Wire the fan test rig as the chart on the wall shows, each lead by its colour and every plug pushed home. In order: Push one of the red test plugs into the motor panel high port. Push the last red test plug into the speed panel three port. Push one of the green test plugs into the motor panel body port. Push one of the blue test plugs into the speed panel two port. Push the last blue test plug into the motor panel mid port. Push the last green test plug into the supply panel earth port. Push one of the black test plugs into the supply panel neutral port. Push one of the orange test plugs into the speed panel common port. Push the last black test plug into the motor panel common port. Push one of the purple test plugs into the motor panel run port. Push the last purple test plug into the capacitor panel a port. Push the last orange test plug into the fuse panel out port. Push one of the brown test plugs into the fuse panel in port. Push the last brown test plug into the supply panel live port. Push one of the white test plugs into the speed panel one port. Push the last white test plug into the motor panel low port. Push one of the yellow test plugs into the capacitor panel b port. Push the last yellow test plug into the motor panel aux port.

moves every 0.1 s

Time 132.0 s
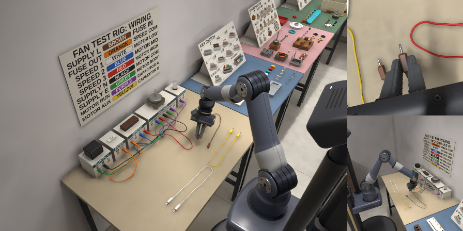C543 R531763490482593467412500548011e571654453

R486498493500507500500
R471495486500514500500
R455491479500524500500
R444489474500532500500
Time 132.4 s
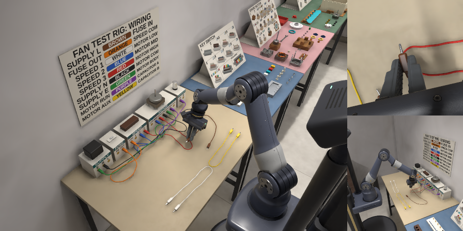C543 R516761484474593473429501570011e568652448

R438488473500535501500
R439490475500535501500
R439492476500535500500
R437493475500536500500
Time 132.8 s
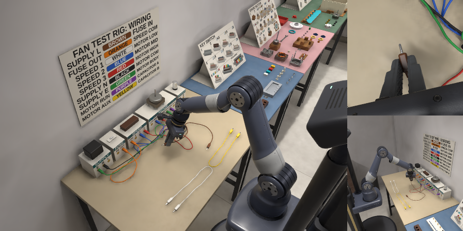C543 R488757473465593490474501597011e560650437

R440495476501534501500
R442496476501533501500
R444499477500533501500
R445502477500533501500
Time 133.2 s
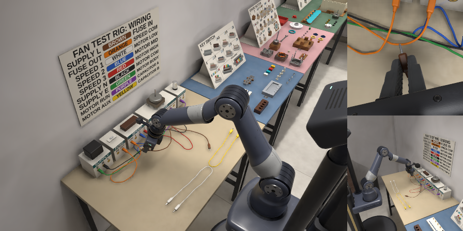C543 R463757463464593509524500597011e549653428

R447509482500532501500
R447518490500532501500
R456522500500525501500
R472519507500513500500
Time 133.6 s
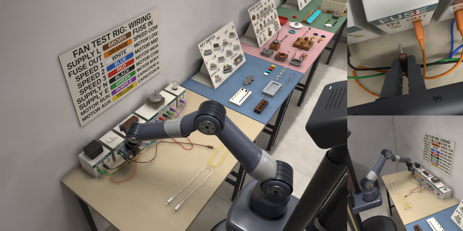C543 R442764459470593522559500581011e532666424

R486512508
R495504505500502501500
hold
hold
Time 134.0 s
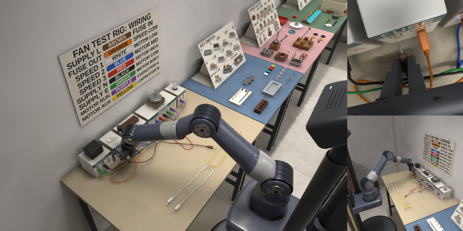C543 R440766461471593523562500579011e528671425

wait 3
R503499501
hold
hold
R501498500
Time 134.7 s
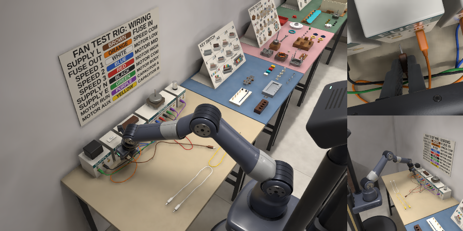C543 R440766461471593523562500579011e528671425

R499498501
R496497503
R495498504
R495498505
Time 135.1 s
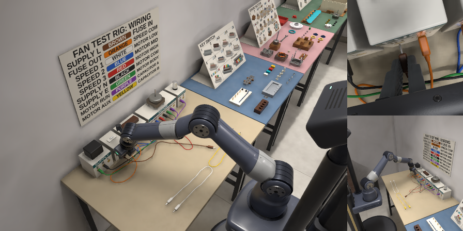C543 R438766462471593523562500579011e527672426

R495499505
R495499506
R493499507
R493499507
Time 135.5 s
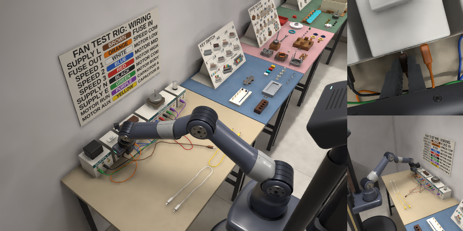C543 R436766464472593522562500579011e525675427

R493499506
R496499504
R499499502
R502499500
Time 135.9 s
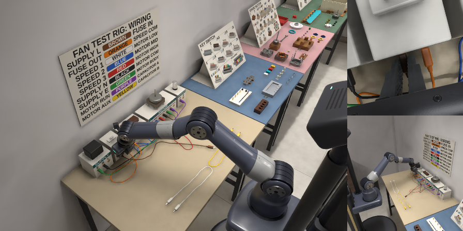C543 R435766465471593523562500579011e525676427

hold
hold
R502499500500500500515
hold
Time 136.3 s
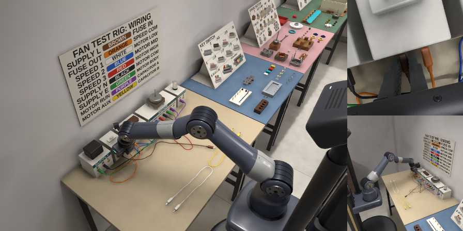C543 R436766465471593523561500579014e525675427

hold
hold
R503496500
R509486499500501500500
